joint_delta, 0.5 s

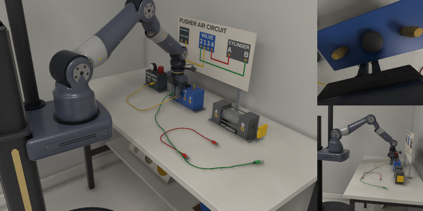R joints -16 68 58 0 55 11, 612 158 834, -2 0 -100, 8 -100 0, 11. Torso joints 565. Base. Camera -207 -975 1460, 48 76 -44, 85 -53 1

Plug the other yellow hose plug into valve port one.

R501501497498490501489
